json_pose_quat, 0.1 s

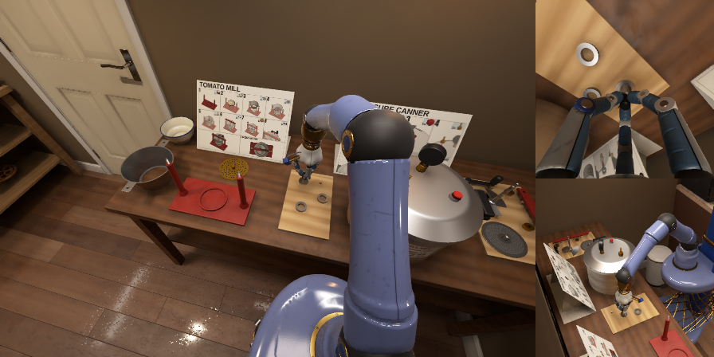R 567 148 101, 1 0 -100, 98 19 1, 11, tips 0 -12 147, 11 7 146, -13 8 148. Base. Camera 15 168 734, 62 14 -78, 22 -98 0
{"arm": {"position": [0.567, 0.148, 0.101], "rotation": [0.004, 0.637, 0.771, 0.001], "gripper": 0.011, "thumb": [0.000, -0.012, 0.147], "index": [0.011, 0.007, 0.146], "middle": [-0.013, 0.008, 0.148]}, "base": [0.000, 0.000, 0.000]}

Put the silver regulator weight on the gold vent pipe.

{"arm": {"position": [0.566, 0.147, 0.128], "rotation": [0.002, 0.632, 0.775, -0.001], "gripper": 0.000, "thumb": [0.000, -0.002, 0.143], "index": [0.002, 0.001, 0.142], "middle": [0.000, -0.002, 0.140]}}
